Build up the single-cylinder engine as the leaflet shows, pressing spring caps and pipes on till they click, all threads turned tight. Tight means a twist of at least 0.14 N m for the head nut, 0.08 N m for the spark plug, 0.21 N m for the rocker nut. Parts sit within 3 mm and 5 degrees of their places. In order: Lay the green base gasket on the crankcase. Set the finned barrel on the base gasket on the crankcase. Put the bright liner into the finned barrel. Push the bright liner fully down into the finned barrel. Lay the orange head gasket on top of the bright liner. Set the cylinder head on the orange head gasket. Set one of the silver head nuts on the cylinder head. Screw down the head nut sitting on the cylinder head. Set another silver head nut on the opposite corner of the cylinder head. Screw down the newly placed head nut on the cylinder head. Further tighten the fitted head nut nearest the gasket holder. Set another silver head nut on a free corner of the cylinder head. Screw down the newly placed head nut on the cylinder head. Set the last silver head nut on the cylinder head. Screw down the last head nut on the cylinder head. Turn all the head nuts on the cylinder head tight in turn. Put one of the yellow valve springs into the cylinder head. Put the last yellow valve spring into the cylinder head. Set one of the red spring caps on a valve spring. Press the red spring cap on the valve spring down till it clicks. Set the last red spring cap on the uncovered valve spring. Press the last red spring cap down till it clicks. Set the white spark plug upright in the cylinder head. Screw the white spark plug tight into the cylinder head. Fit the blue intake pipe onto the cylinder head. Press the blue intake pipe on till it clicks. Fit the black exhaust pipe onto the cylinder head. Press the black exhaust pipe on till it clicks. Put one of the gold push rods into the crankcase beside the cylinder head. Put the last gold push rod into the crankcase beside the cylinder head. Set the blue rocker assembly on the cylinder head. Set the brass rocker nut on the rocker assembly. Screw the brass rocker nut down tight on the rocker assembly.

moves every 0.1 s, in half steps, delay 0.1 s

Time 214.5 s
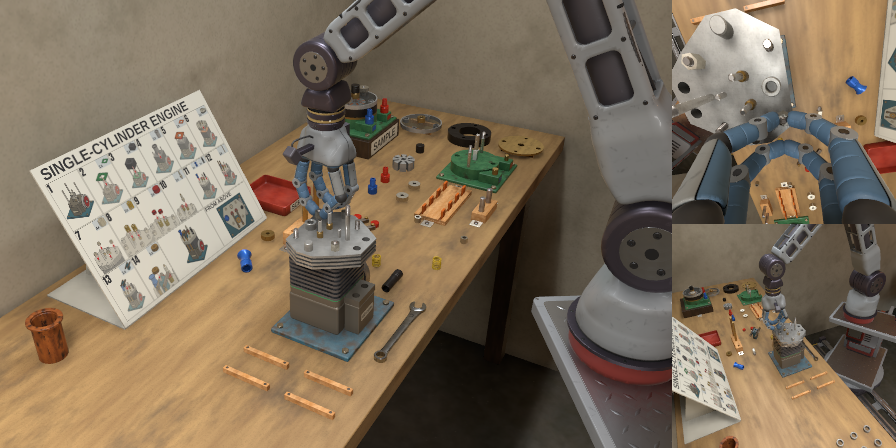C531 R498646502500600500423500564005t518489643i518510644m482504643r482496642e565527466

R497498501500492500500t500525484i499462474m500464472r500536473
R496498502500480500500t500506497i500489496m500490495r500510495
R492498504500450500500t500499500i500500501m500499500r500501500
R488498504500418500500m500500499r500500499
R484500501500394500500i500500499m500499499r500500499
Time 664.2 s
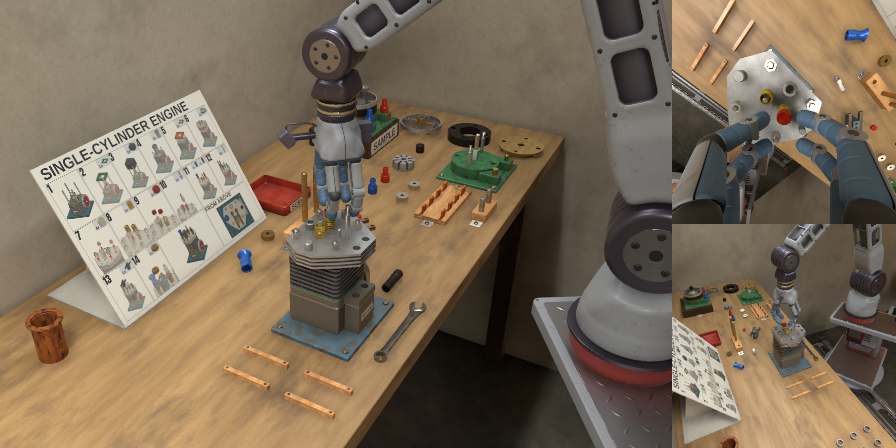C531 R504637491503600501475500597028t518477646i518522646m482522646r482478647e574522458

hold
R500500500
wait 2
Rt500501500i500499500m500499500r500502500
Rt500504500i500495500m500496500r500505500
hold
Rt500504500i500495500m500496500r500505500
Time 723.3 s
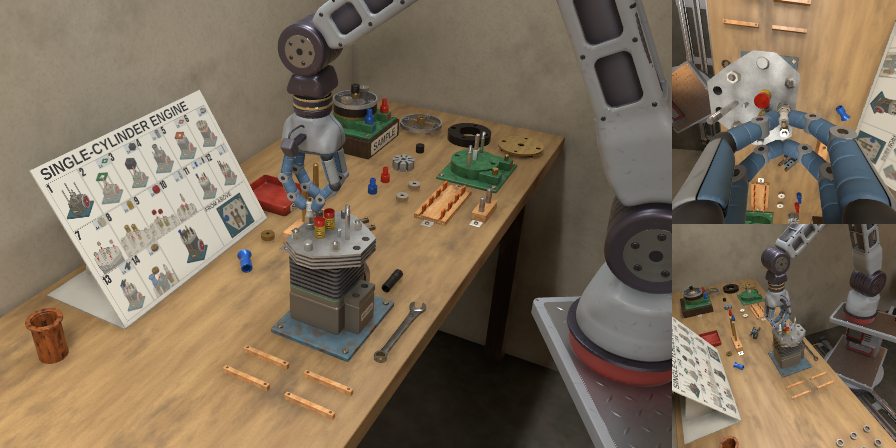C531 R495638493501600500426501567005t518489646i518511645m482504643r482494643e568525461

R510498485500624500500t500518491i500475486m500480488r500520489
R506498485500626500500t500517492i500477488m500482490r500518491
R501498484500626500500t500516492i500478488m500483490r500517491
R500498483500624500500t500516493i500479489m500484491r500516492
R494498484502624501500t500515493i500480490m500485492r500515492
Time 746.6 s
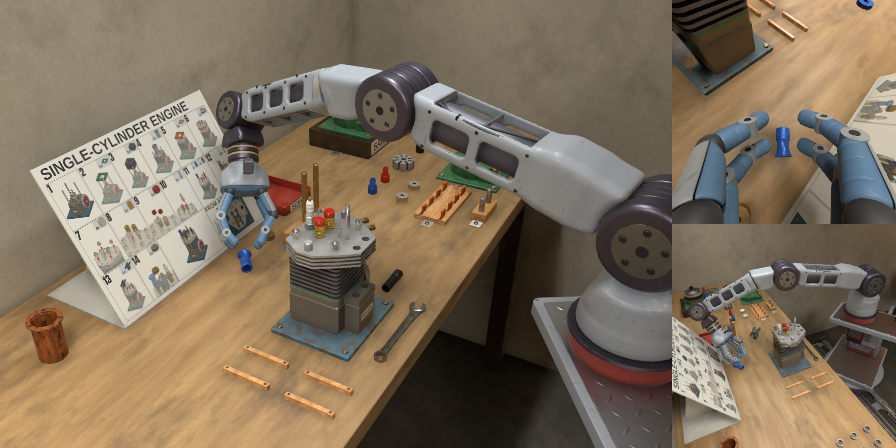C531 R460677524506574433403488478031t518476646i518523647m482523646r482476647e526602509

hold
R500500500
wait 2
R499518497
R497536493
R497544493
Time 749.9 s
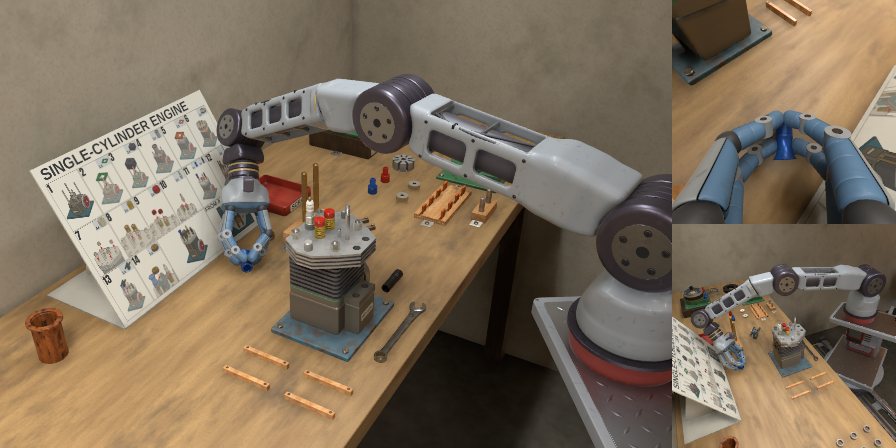C531 R460685523506574433403488478000t518493646i518506646m482516647r482485646e525607509

Rt500501499
hold
Rm500488495r500512495
Rt500502499i500497499
Rt500502500
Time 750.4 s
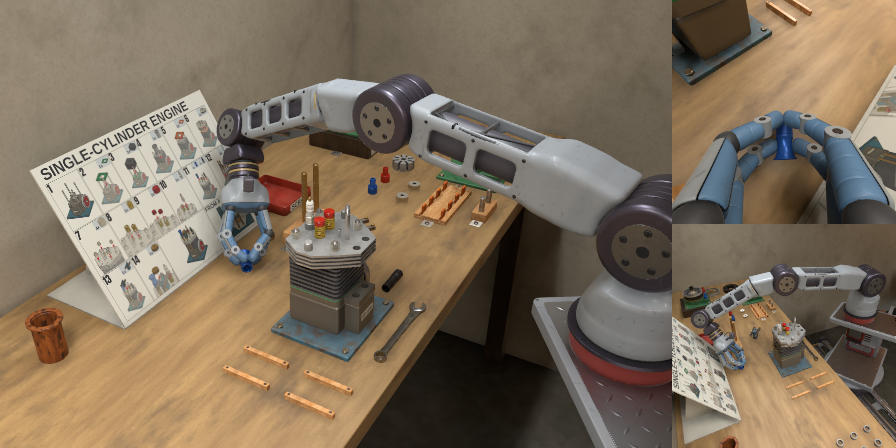C531 R460686523506574433403488478000t518493645i518506645m482515646r482486645e525607509

hold
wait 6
R500482500
R500458500
R500422500
R499396497
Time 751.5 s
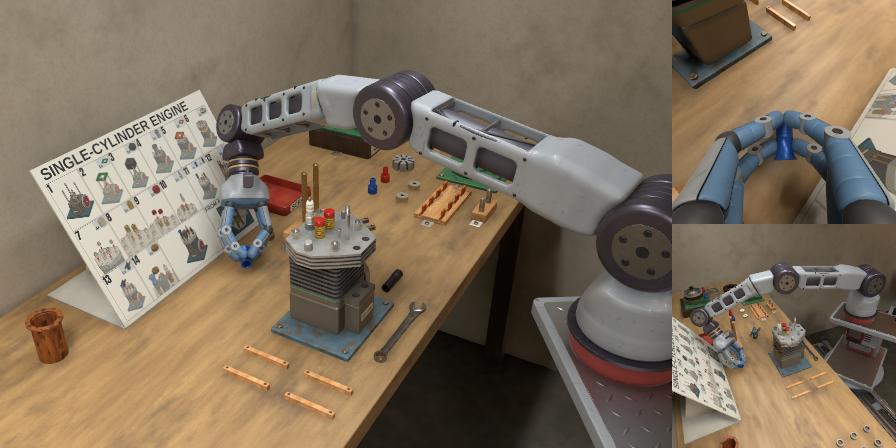C531 R460677523506574433403488478000t518493646i518506646m482515646r482486645e526602508

R503380492504504501500
R509382484512508501500
R516402470522512503500
R521426459531518504500
R527438453537522506500
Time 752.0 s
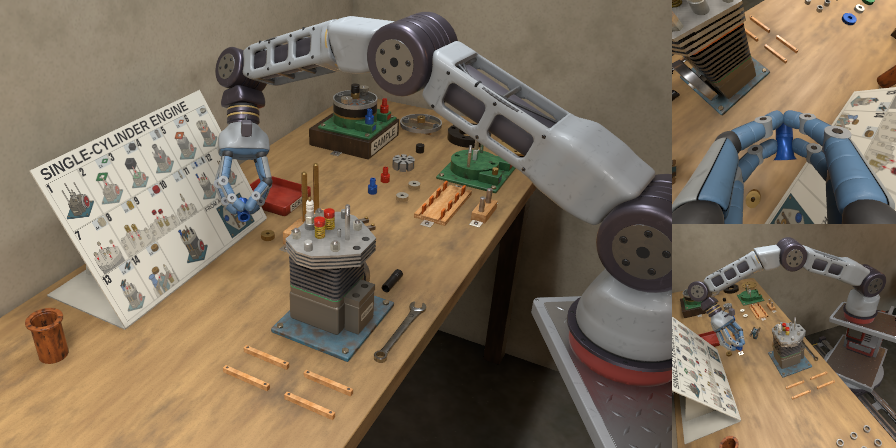C531 R463651518499583445402489485000t518493646i518506646m482515646r482486645e534568498

R534444443544526504500
R541452431553530500500
R542458422558532497500
R543464420561534493500
R541470419560536490500
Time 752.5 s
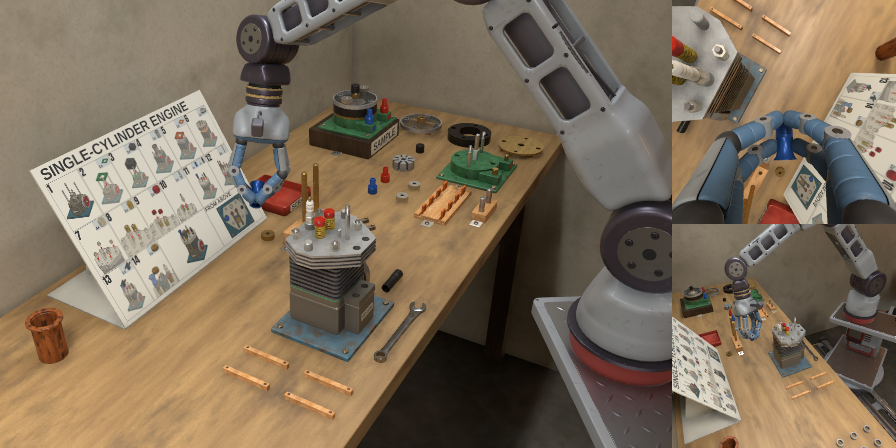C531 R471640503490598485401491505000t518493646i518506646m482515646r482486645e554535470

R541470419561536486500
R539472420559536482500
R539474420561536479500
R542476415564540471500
R541486416563542468500
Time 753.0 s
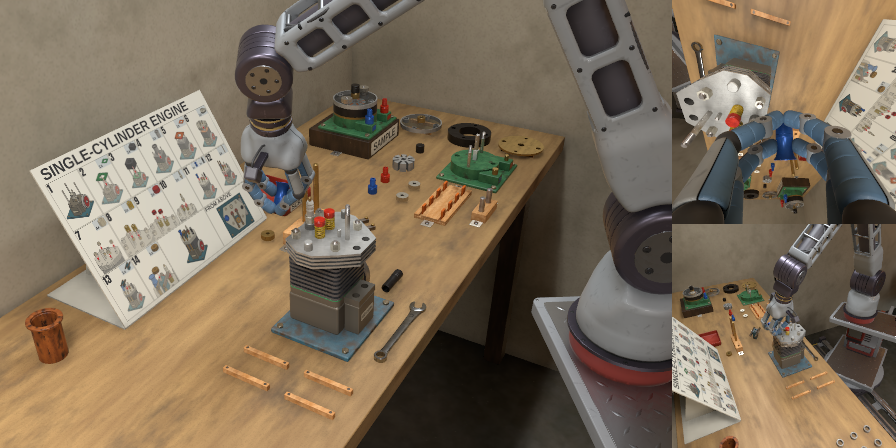C531 R482633484508592539405495532000t518493646i518506646m482515646r482486645e557529447

R533514431551534472500
R523540453535524478500
R513550477517514485500
R506542492
R501524498
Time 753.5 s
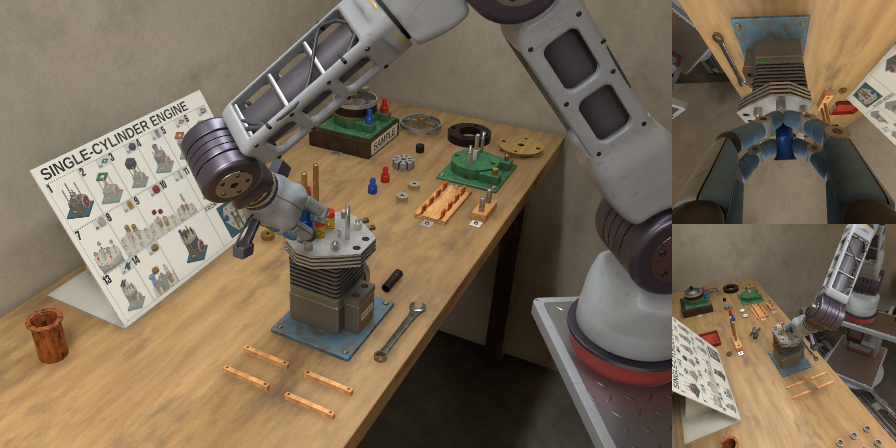C531 R490639471535570562414498551000t518493646i518506646m482515646r482486645e543538438

hold
hold
hold
hold
R502504501
R502510501500502500500
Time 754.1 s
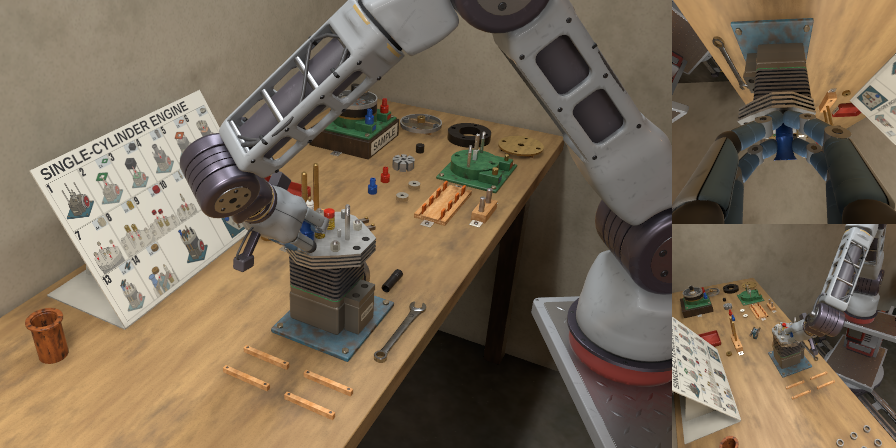C531 R490640471535571561414499551000t518493646i518506646m482515646r482486645e542539438

R500514500
R500514500
R500516500
R500518500
R500514500
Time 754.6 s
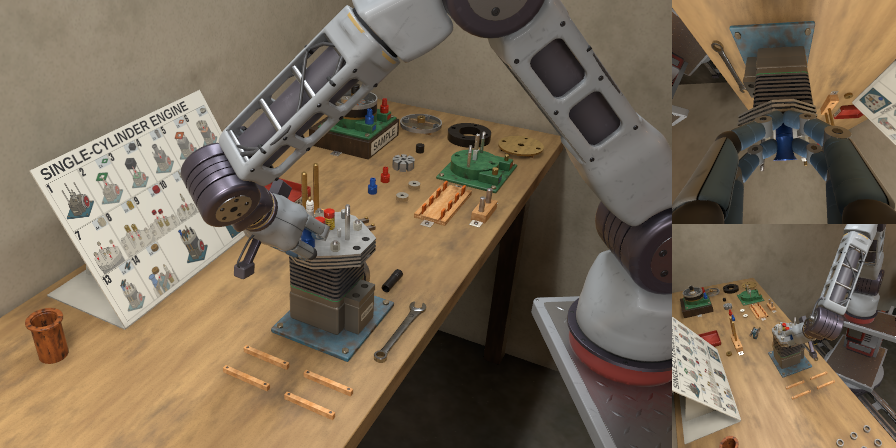C531 R490645471536570561414499552000t518493646i518506646m482515646r482486645e540540438

R500504500
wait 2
Rt500501500i500498500m500494498r500506498
Rt500501500i500499500m500499500r500501500
Rt500499500i500501500m500501500r500499500
hold
Rt500498500i500502500m500501500r500499500
Rt500498500i500502500m500501500
Rt500495500i500505500m500505500r500495500
Rt500489500i500512500m500509500r500490500
Rt500486500i500515500m500512500r500487500
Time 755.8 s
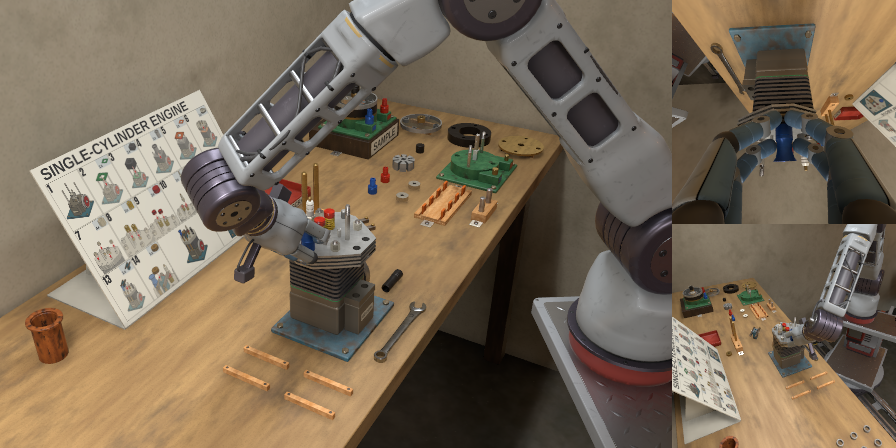C531 R490645471536570561414499552005t518489646i518510646m482519646r482482646e540541438

Rt500487500i500514500m500510500r500489500
Rr500494500
Rm500502500r500498500
Ri500502501m500499501r500501501
Rm500498501r500502501
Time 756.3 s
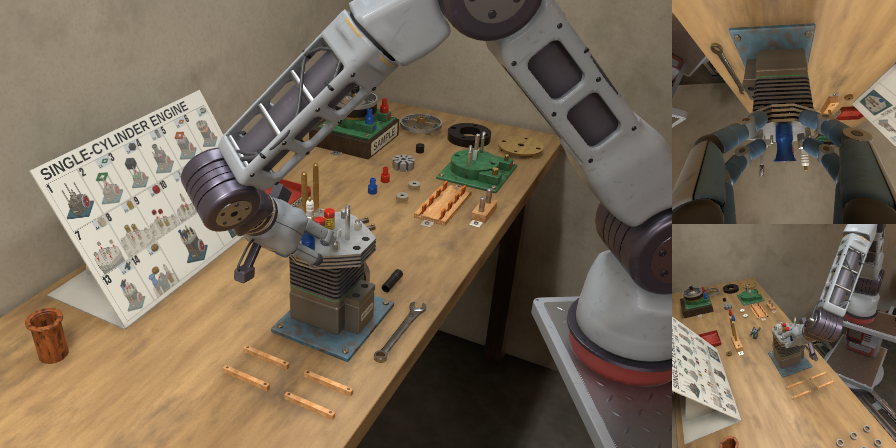C531 R490645471536570561414499552036t518474646i518526647m482529647r482471647e540541438

Rm500497500r500503500
Rm500497500r500503500
R500492500
R498478499
R498468499
R498466499
R498472499
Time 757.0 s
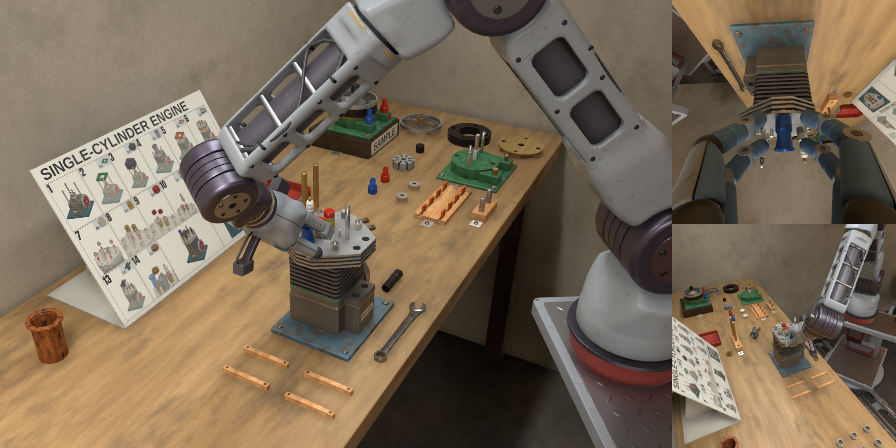C531 R489639471536571561414499552036t518474646i518526647m482526647r482473646e542539438

hold
R500496500
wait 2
Rt500503500i500496500m500496500r500503500
Rt500504500i500494500m500494500r500505500
Rt500504500
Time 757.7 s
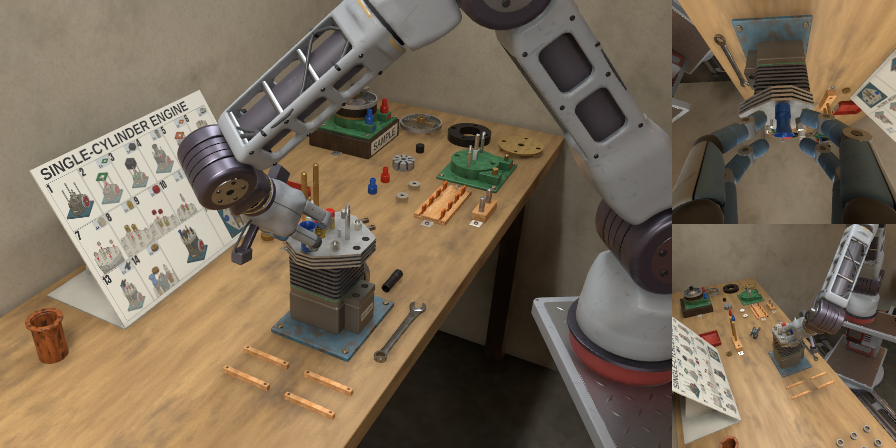C531 R489637471536570561414499552034t518475646i518525647m482525647r482474646e543538438

Rt500504500i500494499m500494499r500504500
Rt500504500i500494499m500494499r500504500
Rt500504500i500494500m500495500r500504500
Rt500504500m500496500r500504500
Rt500504500i500496500m500496500r500504500
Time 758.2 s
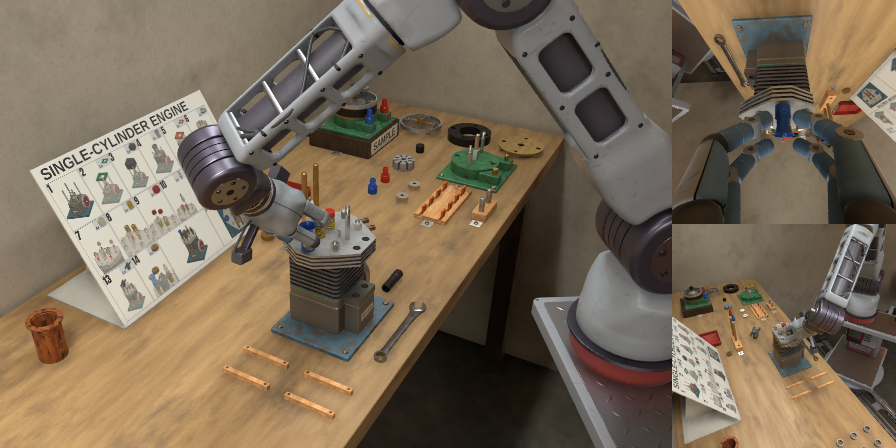C531 R489637471536570561414499552018t518482646i518516647m482516646r482481646e543538438

Rt500504500i500495500m500495500r500504500
Rt500504500i500495500r500504500
Rt500504500i500495500m500496500r500504500
Rt500504500i500495500m500495500r500504500
Rt500504500i500495500m500495500r500504500
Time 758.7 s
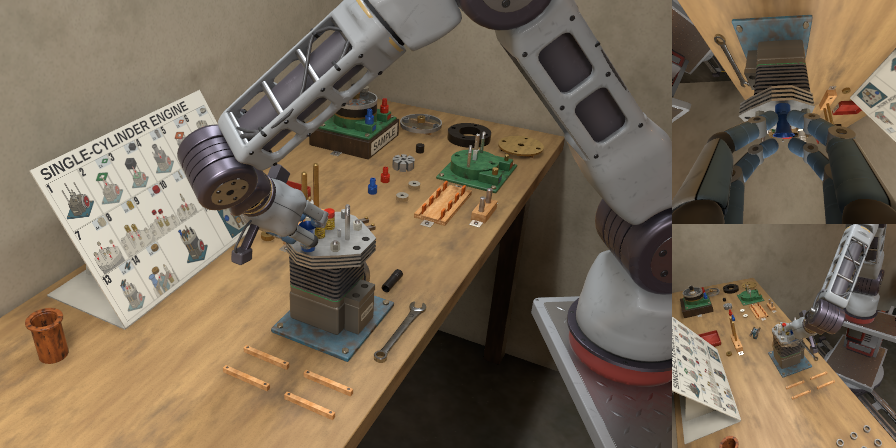C531 R489637471536570561414499552005t518488646i518509647m482511646r482487646e543538438

Rt500504500i500495500m500495500r500505500
Rt500504500m500495500r500505500
Rt500504500r500505500
Rt500505500r500505500
Rt500502499i500495498m500496498r500503498
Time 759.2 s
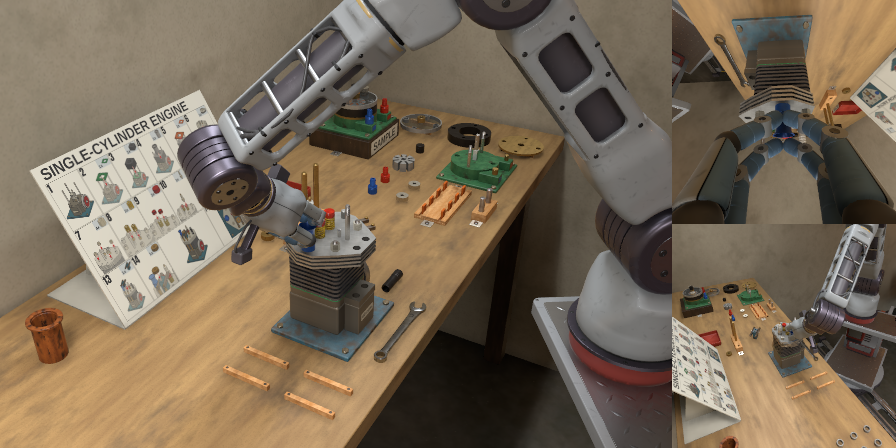C531 R489637471536570561414499552000t518492647i518506647m482506647r482492647e543538438

Rt500504498i500492497m500493497r500506497
Rt500504498r500506497
Ri500493497
R500506500r500506498
R502514501
R502522504t500504498i500494497
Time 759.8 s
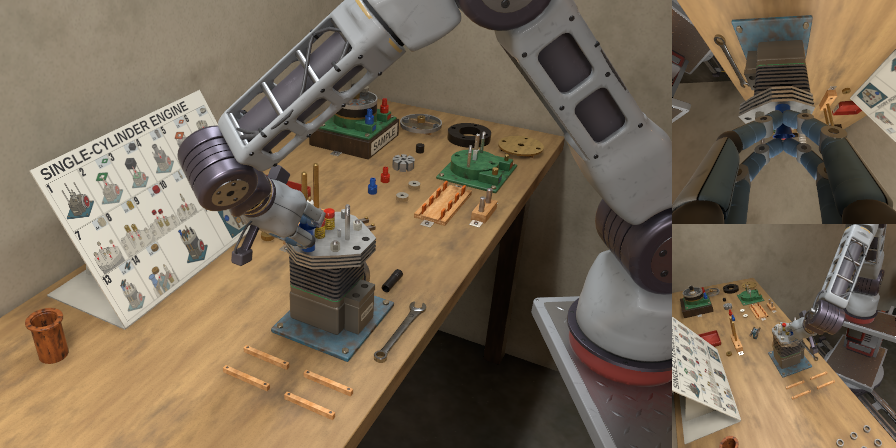C531 R489638471536570561414499552000t518493647i518505647m482505646r482492646e543538438

R504526505
R502530504m500495498r500505498
Rt500503498
R502528504496498502500i500495498
hold
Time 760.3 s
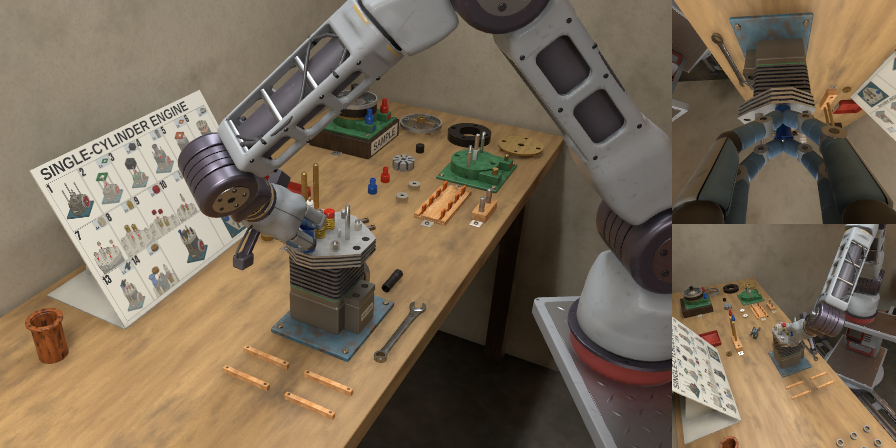C531 R490639471536569563414498551000t518493646i518505647m482505645r482492645e542539438

hold
R501518503
R500508500t500503499
R498500499
R498494499
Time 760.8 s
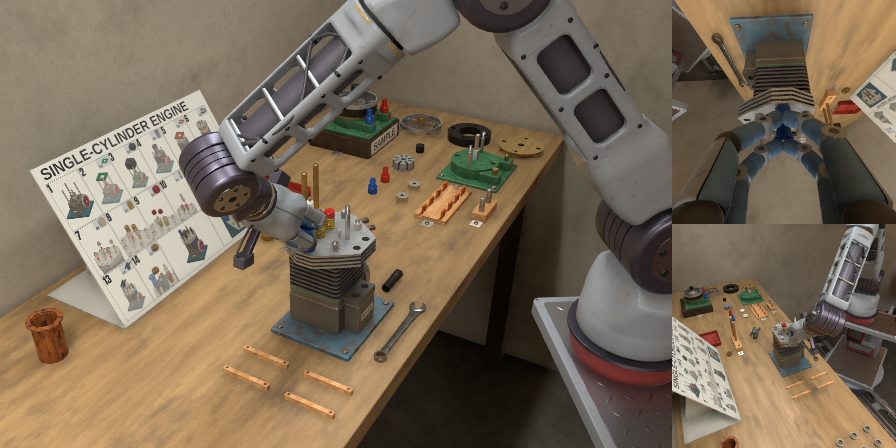C531 R489639471536570562414498551000t518492646i518505647m482505646r482492646e543538438

R498492499
hold
Rr500505498
hold
Rt500503498m500496498
Ri500496497r500504498
R500496500t500502499i500496498
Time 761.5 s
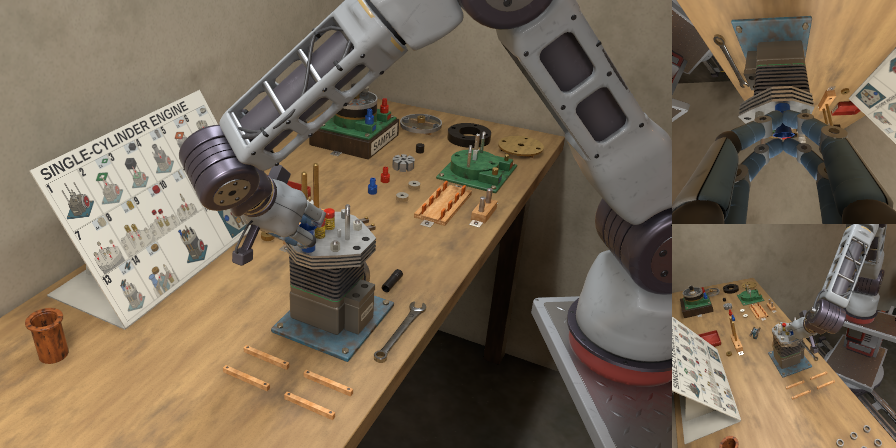C531 R489638471535571561414498551000t518492646i518505647m482505646r482492646e544538438

R500480500t500498499i500502499m500502499r500499499
R500458500t500489500i500512500m500512500r500490500
R505430503497500501500t500484501i500519501m500518501r500484501
R513416514493500503500t500486501i500517501m500517501
R538434541483500510500
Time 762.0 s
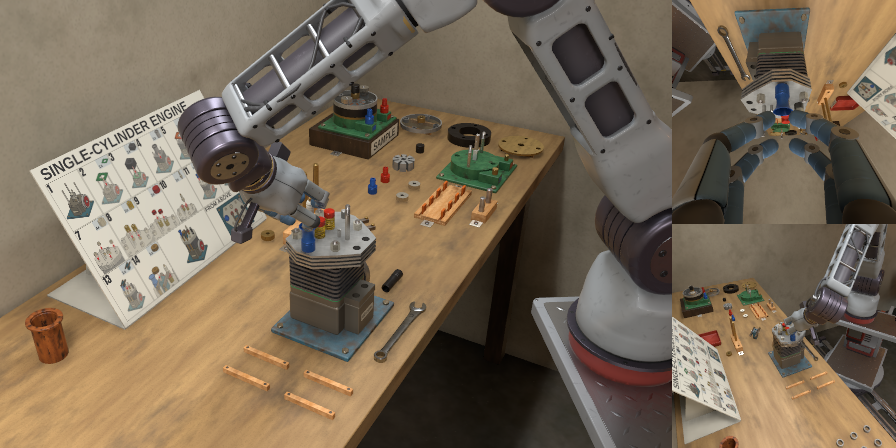C531 R490625472534572560414499551025t518478647i518520647m482519647r482480647e551533439

R563466568471500517500t500498500i500504500m500504500r500497500
R583494587462500520500
R589516593458500522500
R589528596457500524500t500501500i500499500
R588536595460500523500
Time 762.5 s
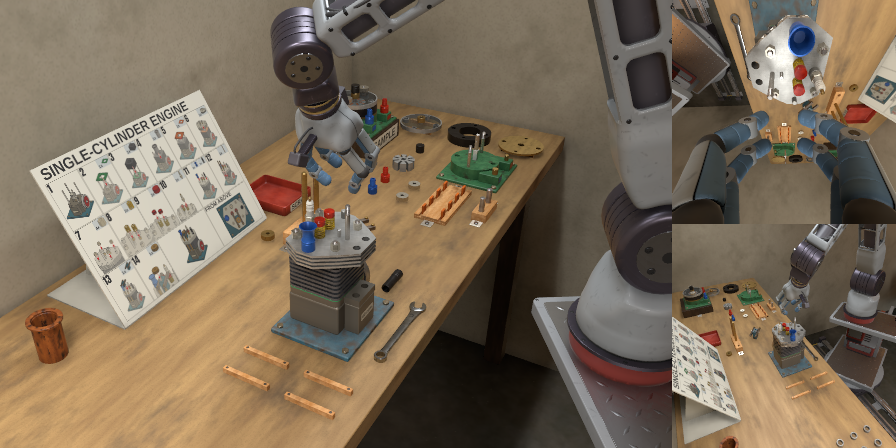C531 R512625495517594529414500551031t518476647i518523647m482523647r482477647e578520451

R581554587462500523500t500501500m500499500r500501500
R573576577466500521500
R560596564473500515500
R547610552478500511500
R533620537484498509500
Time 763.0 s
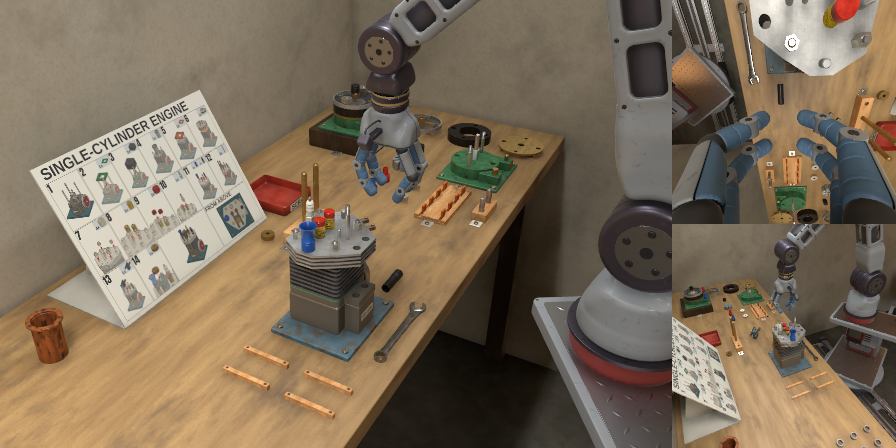C531 R528649511502600502414501552030t518477647i518523647m482523647r482478647e582521463

R523624526491498506500
R514626515495500504500
R509622508
R505596503
R503564499500500500500
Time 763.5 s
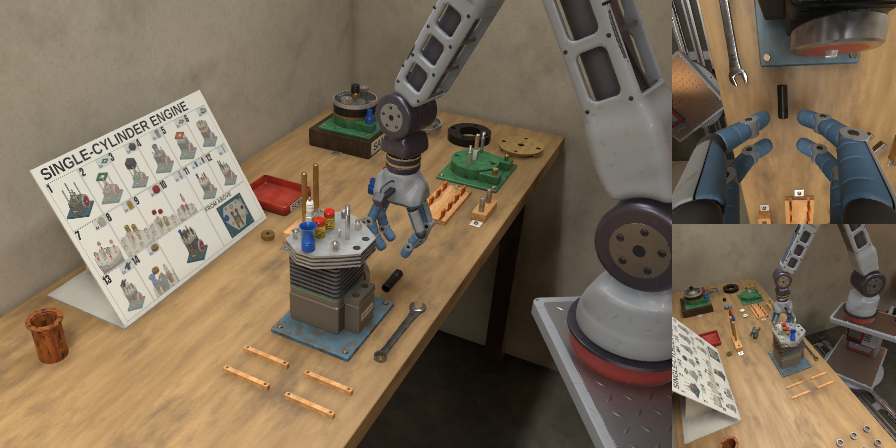C531 R531678513500600499414501551030t518477647i518523647m482522647r482478647e566532482

R500530500
hold
hold
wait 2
R497510493501500503500
R494522488499500504500
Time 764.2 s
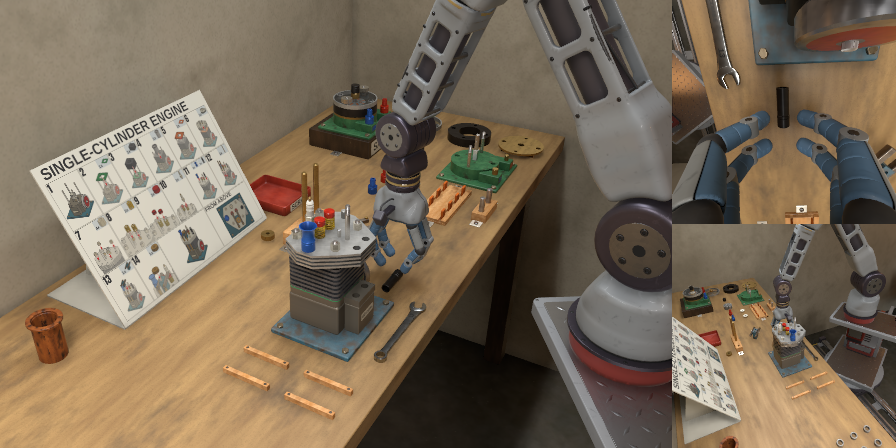C531 R531681513499600499414500552030t518477647i518523647m482522647r482478647e564534484

R490532483501500506500
R489534480501500506500
R491530482
R494524488
R496514495
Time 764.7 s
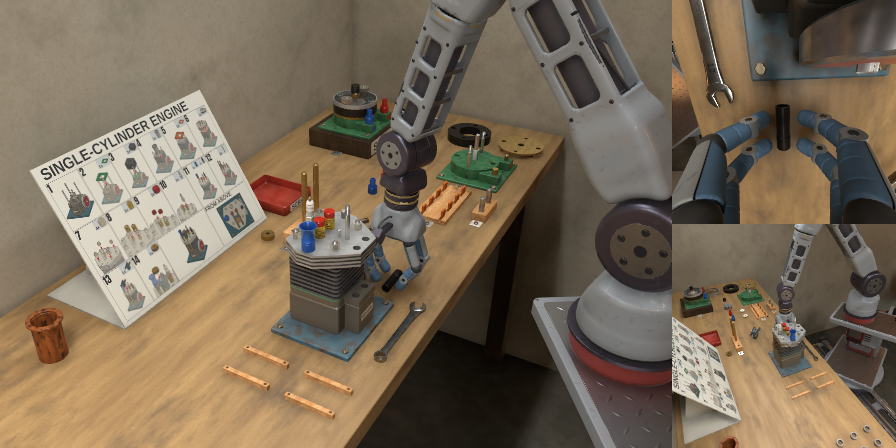C531 R529688509496600499414497551030t518477647i518523647m482522647r482478647e558538486

hold
Rr500499501
hold
Rt500502500i500497500m500498500
Rt500505500i500494500m500495500r500503501
R498502499m500495500
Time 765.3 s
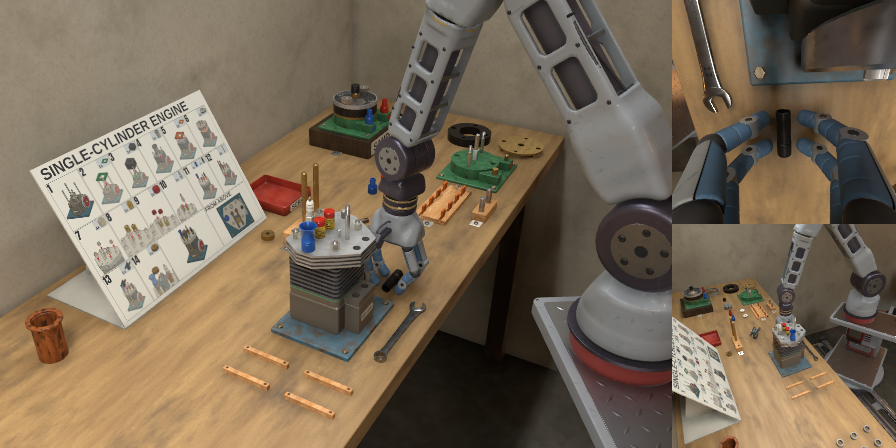C531 R529688509496600499414497551028t518478647i518522647m482522647r482478646e558538486

Rt500505500i500494500m500495500
Rt500505500i500494500m500495500r500504501
Rt500505500i500494500m500495500r500504501
Rt500505500i500494499m500495500r500504500
Rt500500499i500499499m500494500r500505500
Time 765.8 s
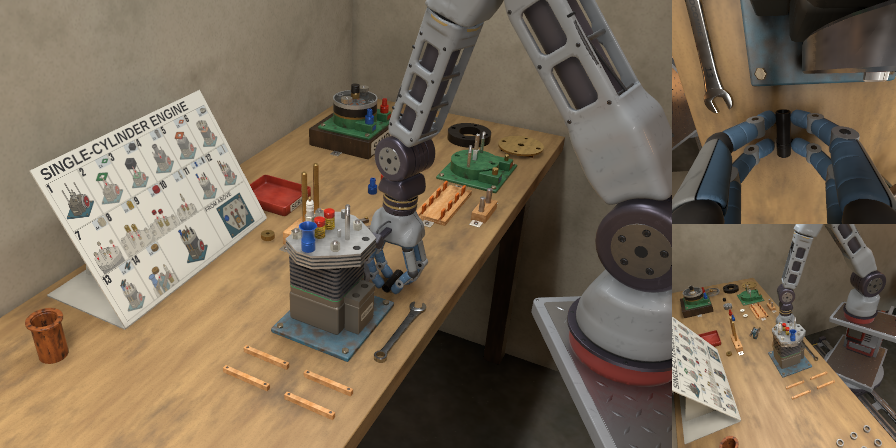C531 R529688509496600499414497552014t518485647i518514648m482514647r482481647e558538485

Rm500499500r500505500
Rt500506498i500491497m500493497r500506498
Rt500517494i500478491m500481491r500519492
Rt500525489i500467482m500469482r500531484
Rt500527486i500465479m500466479r500534481
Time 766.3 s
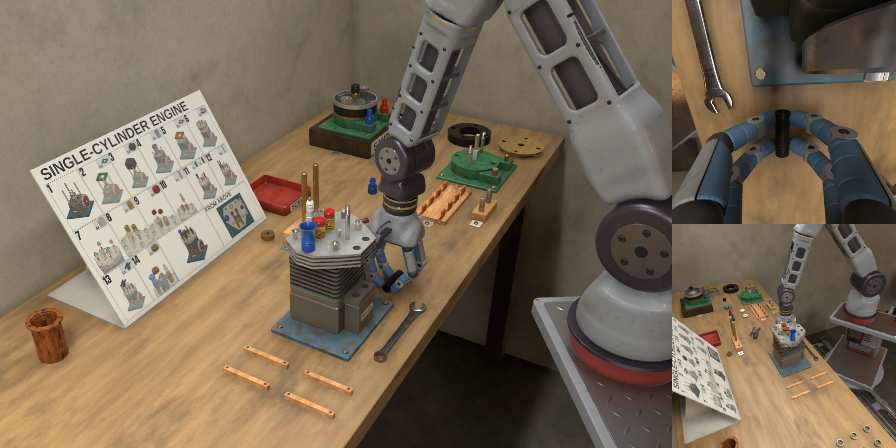C531 R528688509496600499414497551011t519486647i518513647m482512646r482483646e558538486

Rm500467480r500533482
Rt500526487i500466480m500468481r500532483
hold
hold
hold
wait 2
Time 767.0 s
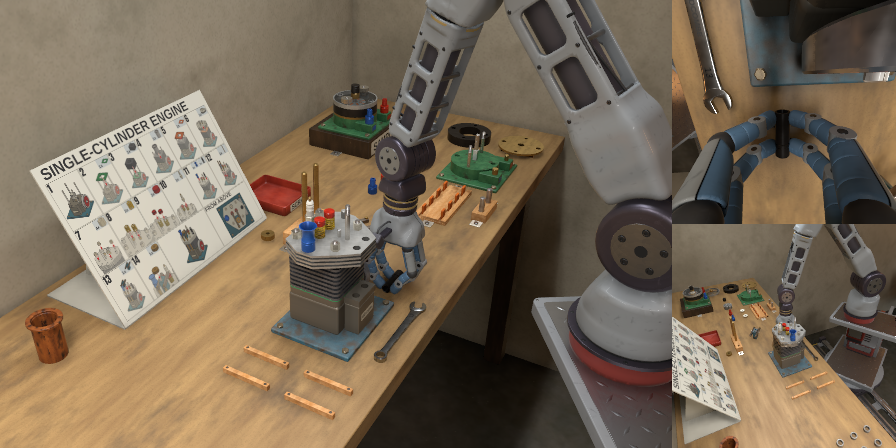C531 R528688509496600499414497551010t519486647i518512646m482511646r482484645e558538486

R505486511
R511468522
R519448535
R520436538496500502500
R509428526480500511500
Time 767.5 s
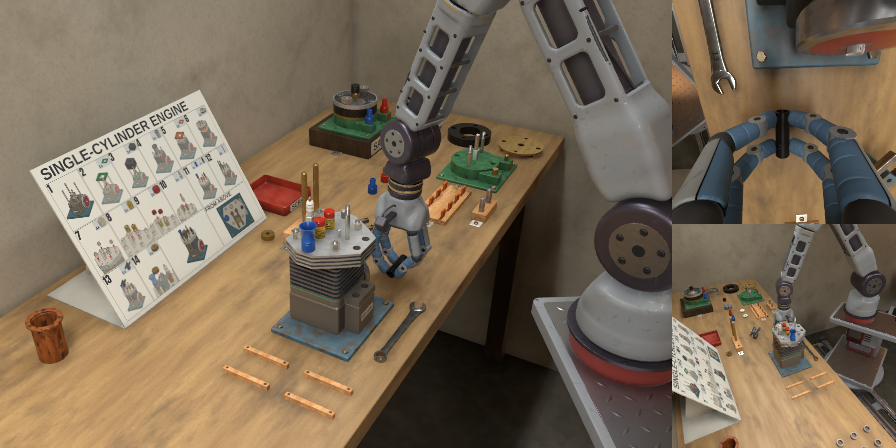C531 R532679515495600498414497551009t519486647i518512646m482511646r482484645e566533484

R490428508464498521500
R472424491447496531500
R457418478432496543500
R446412470420496549500
R441410469415496553500
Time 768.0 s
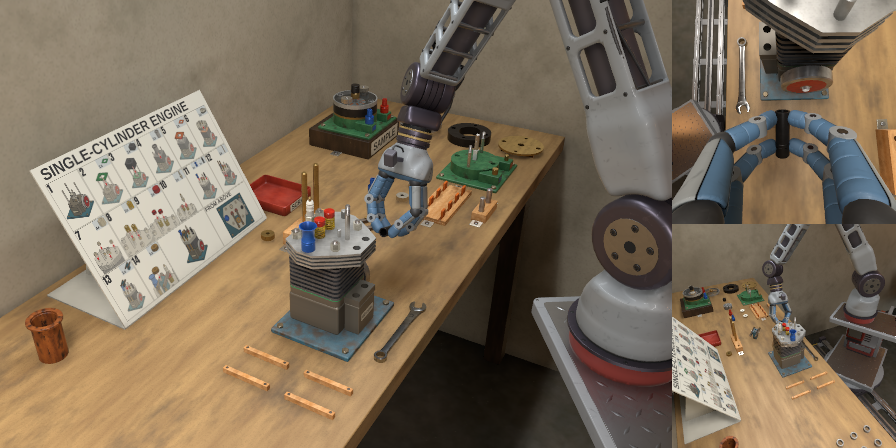C531 R523658510468581451414496551009t519486647i518512646m482511646r482484645e576533492

R441412466413496552500
R442414465411496551500
R446426465418494545500
R456444472431496537500t500526486i500467481
R467474477450498526500
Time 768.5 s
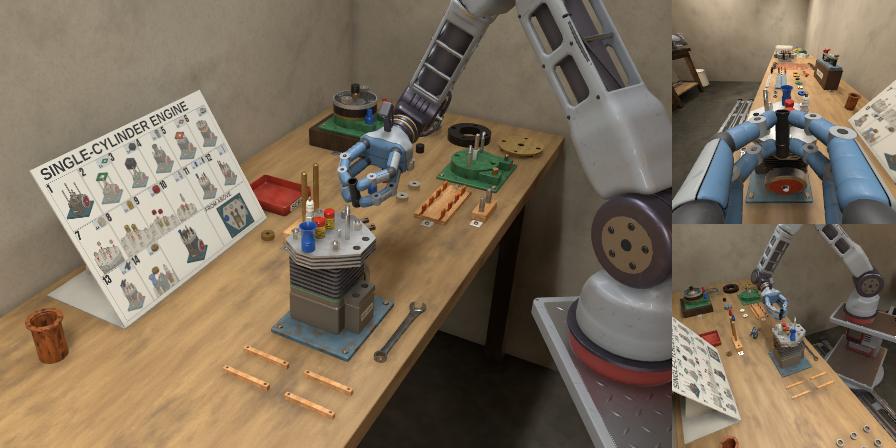C531 R507634501449508414414497551009t519486647i518512646m482511646r482484645e568549509

R481508485470498516500
R493524493485498507500
R499518497
hold
R499502497498500499500
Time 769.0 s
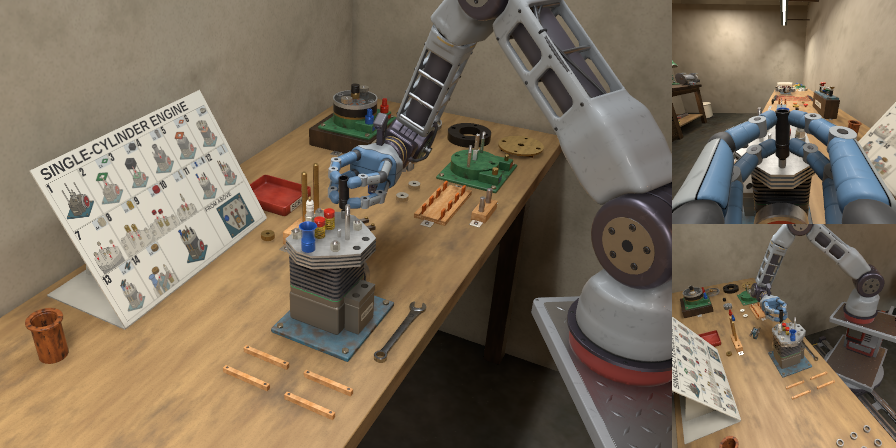C531 R506637500450497414414497550009t519486647i518512646m482511646r482484645e563556514

hold
R500500500
hold
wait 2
R500504500498500503500
R500508500494500505500
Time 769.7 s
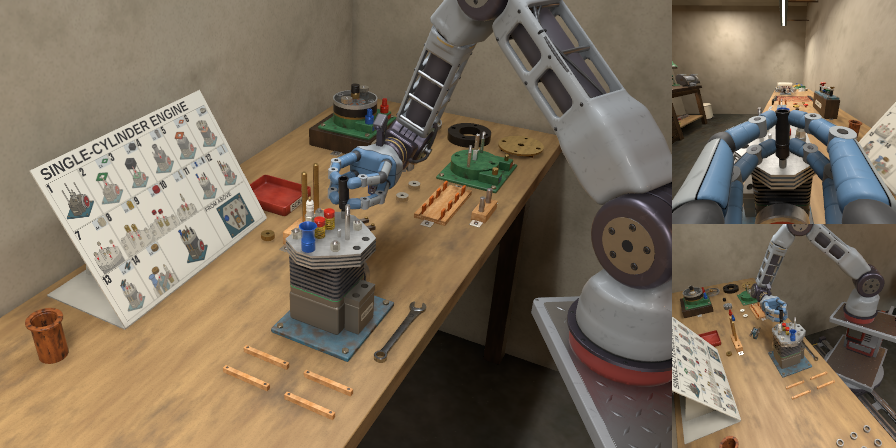C531 R506637499450496414414497550009t519486647i518512646m482511646r482484645e562557514

R500512500
R500514500
R500518500
R500520500
hold
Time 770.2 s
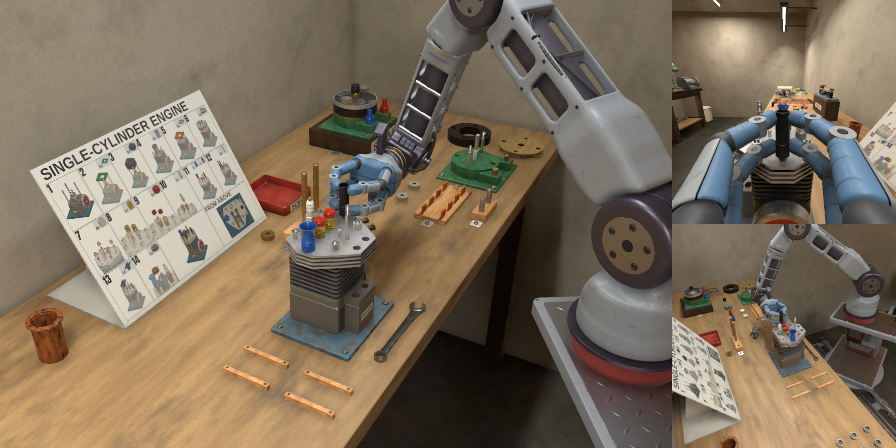C531 R506641500450493414414497551009t519486647i518512646m482511646r482484645e561561517

R500504500
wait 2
Rt500514494i500482492m500482492r500517493
Rt500501500i500499500m500499500r500501500
Rt500499500i500501500m500501500r500499500
hold
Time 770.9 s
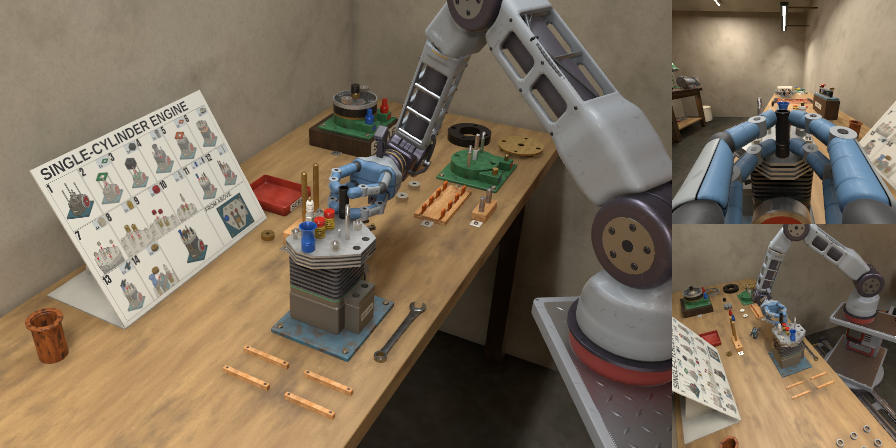C531 R506641500450494414414497551013t519485647i518514647m482513647r482483646e561561517

Rt500500499i500500499m500500499
Rt500500499m500500499r500500499
Rt500495500i500504500m500504500r500496500
Rt500492499i500509500m500510500r500491500
Rt500493500i500510500r500491501
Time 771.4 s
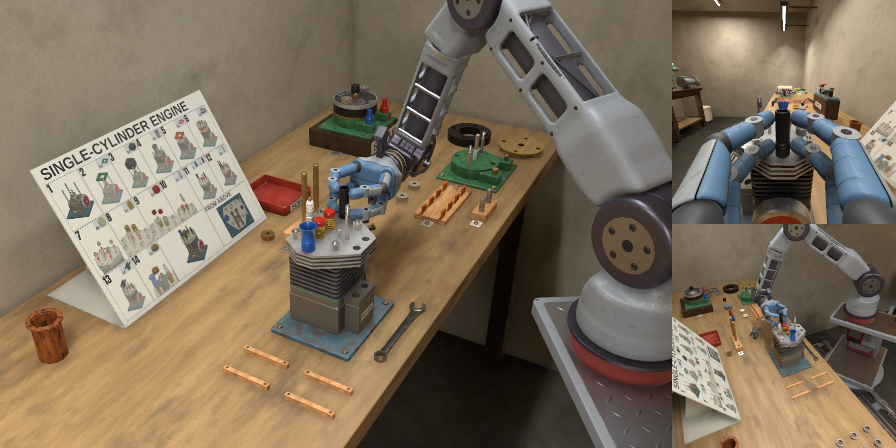C531 R506641499450494414414497551025t519478646i518519646m482519646r482477646e560561517

Rt500497500i500506500m500506500r500495501
Ri500502500r500500501
Rt500501500r500502500
Rr500503500
Rr500503500
Rr500502500
hold
R500496500504500498500
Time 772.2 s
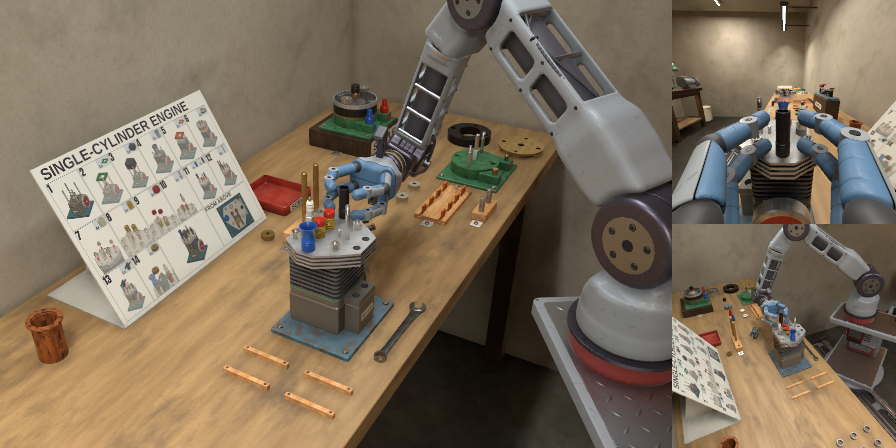C531 R506641500450494414414497551030t519477647i518523646m482523646r482477647e560561517

R501488503512502494500
R502480504527502485500
R504478505547502474500
R505474506561502464500
R504474505568502462500
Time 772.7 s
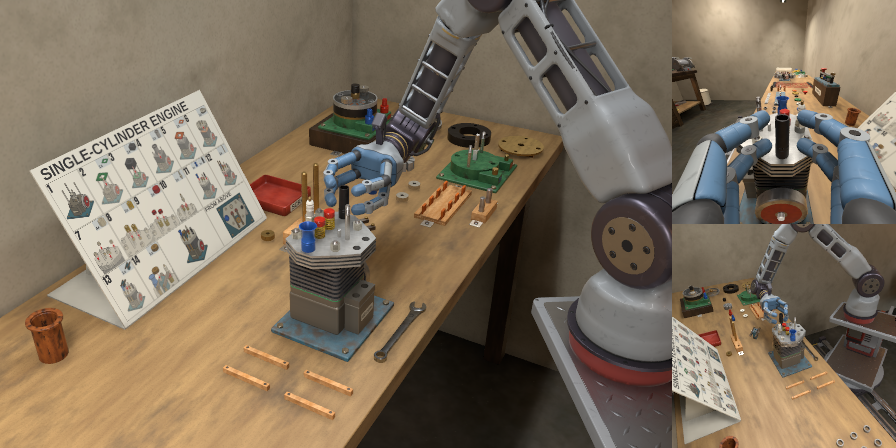C531 R507638501451528418414497551030t519477647i518523646m482523646r482477647e568545504

R503474502568502462500
R503474499566502461500
R502474501561504464500
R498478499550504469500
R498486499534502479500
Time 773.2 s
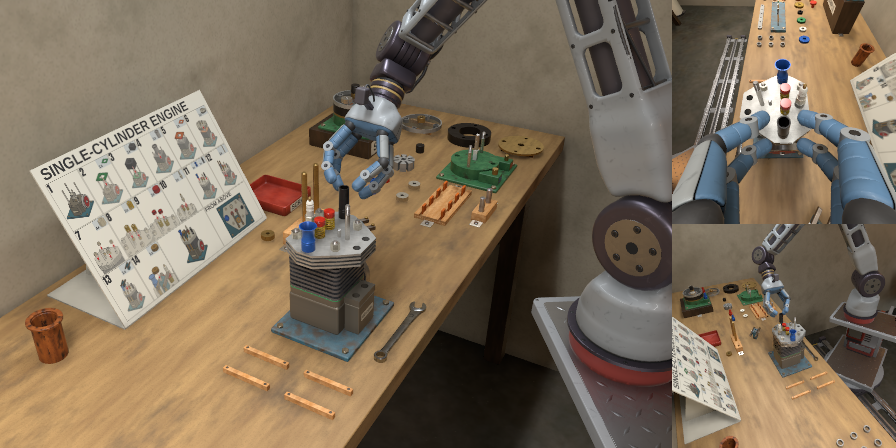C531 R508633502467580450414497551030t519477647i518523646m482523646r482477647e578526477

R498494499517500490500
hold
hold
Rt500502500i500499500m500499500r500502500
Rt500505500i500496500m500496500r500505500
hold
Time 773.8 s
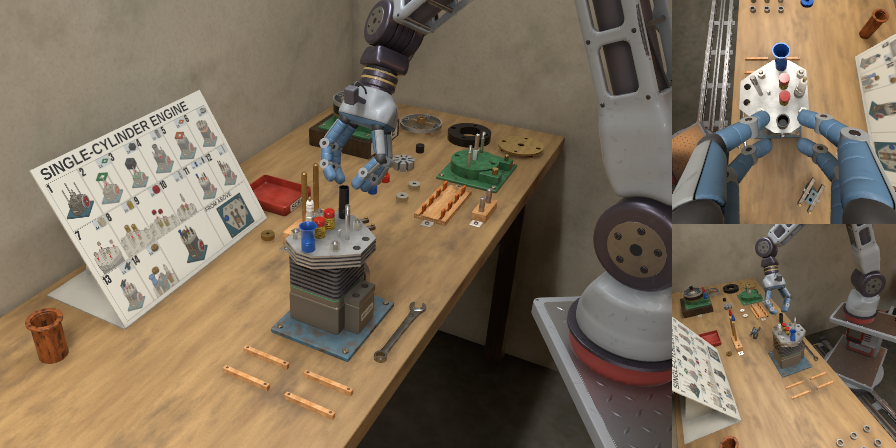C531 R508633502471585456414497551027t519479647i518522646m482522646r482479647e579525474

Rt500505500i500496500m500496500r500505500
Rt500505500i500496500m500496500r500505500
Rt500505500i500496500m500496500r500505500
Rt500505500i500496500m500496500r500505500
Rt500505500i500496500m500496500r500505500
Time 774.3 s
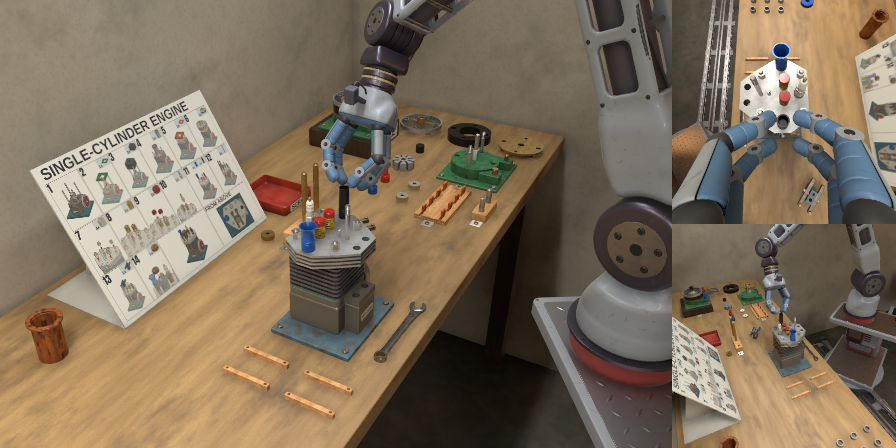C531 R508633502471585456414497551015t519486647i518517646m482517646r482485647e579525474

Rt500505500i500496500m500496500r500505500
Rt500505500i500496500m500496500r500505500
Rt500505500i500496500m500496500r500505500
Rt500505500i500496500m500496500r500505500
Ri500496500m500496500r500505500
